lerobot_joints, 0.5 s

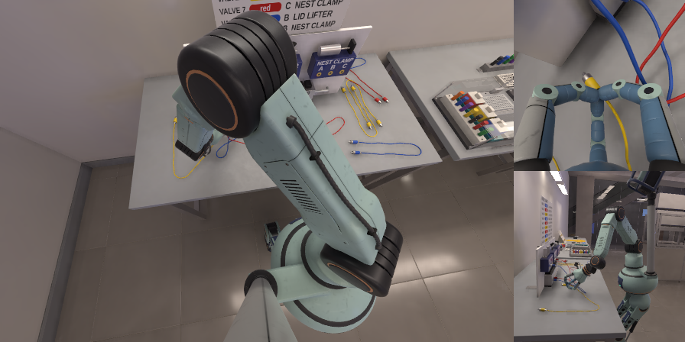R joints -45 40 108 85 -45 122, 493 294 57, 72 -20 -66, -69 -18 -70, 1, tips 0 -9 130, 8 2 132, -9 2 133. Torso joints 285. Base. Head -9 68. Camera 28 201 661, 37 -6 -93, -16 -99 0
{"j1.pos": -45.3, "j2.pos": 40.3, "j3.pos": 108.4, "j4.pos": 84.8, "j5.pos": -45.3, "j6.pos": 122.4, "grip.pos": 1, "thumb_x.pos": 0.0, "thumb_y.pos": -8.7, "thumb_z.pos": 129.8, "index_x.pos": 8.3, "index_y.pos": 2.3, "index_z.pos": 132.3, "middle_x.pos": -8.6, "middle_y.pos": 1.7, "middle_z.pos": 132.6, "t1.pos": 285.4, "forward.pos": 0.0, "left.pos": 0.0, "turn_left.pos": 0.0, "pan.pos": -9.2, "tilt.pos": 68.1}

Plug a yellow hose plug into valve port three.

{"j1.pos": -32.1, "j2.pos": 31.0, "j3.pos": 130.9, "j4.pos": 54.7, "j5.pos": -43.6, "j6.pos": 143.0, "grip.pos": 0, "thumb_x.pos": 0.0, "thumb_y.pos": -3.8, "thumb_z.pos": 126.8, "index_x.pos": -5.6, "index_y.pos": -3.6, "index_z.pos": 122.2, "middle_x.pos": 5.9, "middle_y.pos": -3.3, "middle_z.pos": 122.0, "t1.pos": 285.4, "forward.pos": 0.2, "left.pos": 0.0, "turn_left.pos": 0.0, "pan.pos": -9.1, "tilt.pos": 68.1}
